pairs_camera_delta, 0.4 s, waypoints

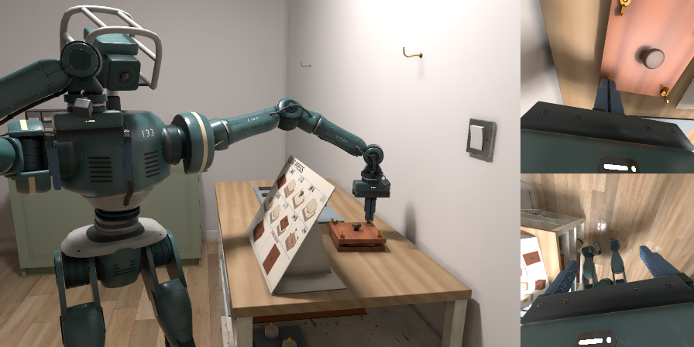R -306 8 751, 0 97 23, -85 12 -51, 110. L 359 143 1349, 0 97 23, -100 0 1, 2. Base. Camera 516, 0 -97 -23

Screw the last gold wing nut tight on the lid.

R: position x=+1 y=+0 z=+0 rotation rx=+0.0 ry=+0.0 rz=+0.1 | L: position x=+0 y=+2 z=+1 rotation rx=-0.4 ry=+41.5 rz=+10.0 grip=+40 | base forward=+0 left=+0 turn_left=+0.0
